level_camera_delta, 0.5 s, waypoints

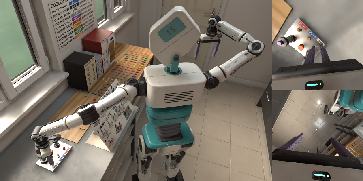R 518 739 1267, 0 100 0, -98 0 -19, 128. L -473 1102 630, 0 100 0, 49 0 -87, 24. Base. Camera 1156, 2 65 76, 100 -3 0

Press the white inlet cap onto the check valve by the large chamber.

R500500500 L501507500500500500476
